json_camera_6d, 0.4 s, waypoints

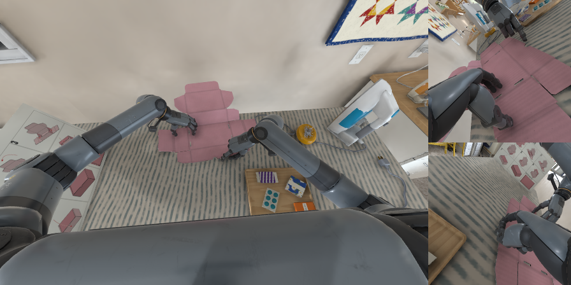R 99 60 704, 2 50 86, -100 7 -2, 0, tips 35 77 95, 30 110 121, 6 40 65, -13 38 59. L -143 -48 763, 1 51 86, -98 16 -9, 69, tips 17 -3 123, 27 -88 125, 6 -88 124, -17 -91 121. Base. Head -5 59. Camera 1553, 0 -52 -86
{"right": {"position": [0.099, 0.060, 0.704], "rotation": [0.071, 0.861, -0.504, -0.997, 0.070, -0.021], "gripper": 0.000, "thumb": [0.035, 0.077, 0.095], "index": [0.030, 0.110, 0.121], "middle": [0.006, 0.040, 0.065], "ring": [-0.013, 0.038, 0.059]}, "left": {"position": [-0.143, -0.048, 0.763], "rotation": [0.179, 0.844, -0.506, -0.984, 0.157, -0.087], "gripper": 0.069, "thumb": [0.017, -0.003, 0.123], "index": [0.027, -0.088, 0.125], "middle": [0.006, -0.088, 0.124], "ring": [-0.017, -0.091, 0.121]}, "base": [0.000, 0.000, 0.000], "head": [-0.079, 1.032]}

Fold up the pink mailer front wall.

{"right": {"position": [0.099, 0.062, 0.711], "rotation": [0.071, 0.857, -0.511, -0.997, 0.071, -0.020], "gripper": 0.000, "thumb": [0.035, 0.077, 0.095], "index": [0.029, 0.110, 0.121], "middle": [0.006, 0.040, 0.065], "ring": [-0.013, 0.038, 0.059]}, "left": {"position": [-0.145, -0.046, 0.772], "rotation": [0.184, 0.843, -0.505, -0.983, 0.155, -0.098], "gripper": 0.068, "thumb": [0.017, -0.006, 0.124], "index": [0.027, -0.088, 0.125], "middle": [0.006, -0.089, 0.125], "ring": [-0.017, -0.090, 0.121]}, "base": [0.000, 0.000, 0.000], "head": [-0.077, 1.031]}
